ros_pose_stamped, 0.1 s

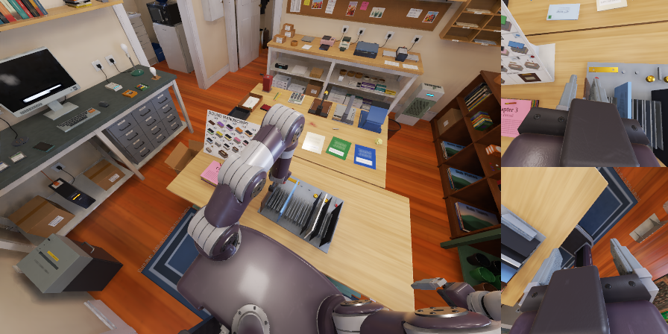R 256 -419 306, 1 -1 -100, -56 -83 0, 94. L 520 178 207, 67 15 -73, -5 -97 -24, 30. Base. Head 33 54. Camera 4 38 918, 50 32 -81, 54 -84 0
right_pose: {position: {x: 0.2556, y: -0.4195, z: 0.3059}, orientation: {x: 0.956, y: -0.292, z: 0.005, w: 0.003}}
right_gripper: {position: 0.0940}
left_pose: {position: {x: 0.5197, y: 0.1785, z: 0.2075}, orientation: {x: -0.927, y: 0.066, z: -0.354, w: 0.106}}
left_gripper: {position: 0.0295}
base: {forward: 0.0000, left: 0.0000, turn_left: 0.000}
head: {pan: 0.573, tilt: 0.937}

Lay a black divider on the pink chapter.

right_pose: {position: {x: 0.2554, y: -0.4195, z: 0.3060}, orientation: {x: 0.956, y: -0.292, z: 0.005, w: 0.002}}
left_pose: {position: {x: 0.5015, y: 0.1158, z: 0.2158}, orientation: {x: -0.940, y: -0.003, z: -0.334, w: 0.076}}
base: {forward: 0.0001, left: -0.0001, turn_left: 0.000}
